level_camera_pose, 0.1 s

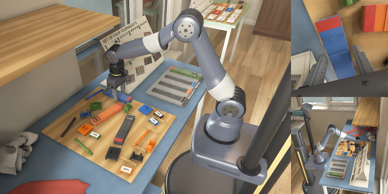R -127 668 849, 1 100 0, -52 0 -85, 49. Base. Camera 698, 0 63 78, 100 0 0
R468667462501600500448500415049 B500500500

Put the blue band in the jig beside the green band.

hold
